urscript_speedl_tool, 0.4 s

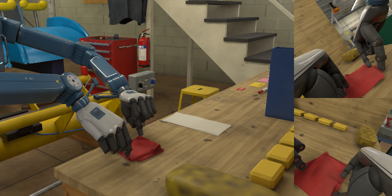R -98 463 966, 24 94 26, 78 -2 -63, 27, tips 21 33 177, 21 100 178, 9 62 106, -14 57 94, -30 55 85. L -28 442 1078, 29 81 -52, -40 59 70, 0, tips 30 -63 114, 24 -68 177, 9 -62 106, -14 -57 94, -32 -55 85. Camera 1345, 0 28 96, 100 1 0

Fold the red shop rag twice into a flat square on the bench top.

speedl(in_tool([0.002, 0.008, -0.003, 0.00, 0.00, 0.00]), a=5) # right
rq_move(222) # right
set_thumb([0.001, 0.015, -0.001]) # right
set_index([0.001, -0.014, 0.000]) # right
set_middle([0.000, 0.000, 0.000]) # right
set_ring([0.000, 0.000, 0.000]) # right
set_little([0.000, 0.000, 0.000]) # right
speedl(in_tool([0.000, 0.000, 0.000, 0.00, 0.00, 0.00]), a=5) # left
rq_move(255) # left
set_thumb([0.000, 0.000, 0.000]) # left
set_index([0.000, 0.000, 0.000]) # left
set_middle([0.000, 0.000, 0.000]) # left
set_ring([0.000, 0.000, 0.000]) # left
set_little([0.000, 0.000, 0.000]) # left
